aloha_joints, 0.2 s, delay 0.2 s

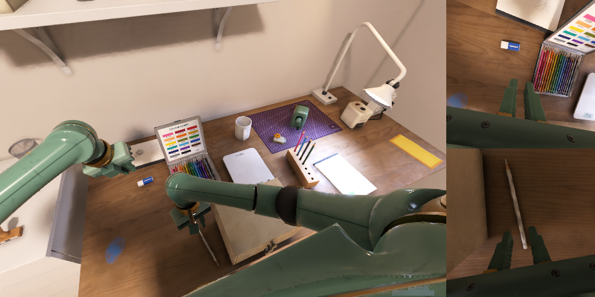R joints 34 7 -62 82 84 -125 -87, 323 -22 50, -24 -5 -97, -20 98 0, 26. L joints 59 32 -65 95 85 -95 87, 520 127 210, 25 -18 -95, 3 -98 20, 12. Torso joints 406. Base. Head -22 50. Camera 115 -29 689, 59 -24 -77, -38 -93 0
[1.038, 0.562, -1.135, 1.661, 1.479, -1.667, 1.521, 0.11, 0.587, 0.117, -1.090, 1.439, 1.459, -2.188, -1.527, 0.24, 0.406, 0.000, 0.000, 0.000, -0.387, 0.873]

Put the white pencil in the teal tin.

[1.038, 0.562, -1.135, 1.661, 1.479, -1.667, 1.521, 0.11, 0.565, 0.091, -1.096, 1.318, 1.337, -2.040, -1.665, 0.24, 0.406, 0.000, 0.000, 0.000, -0.387, 0.873]
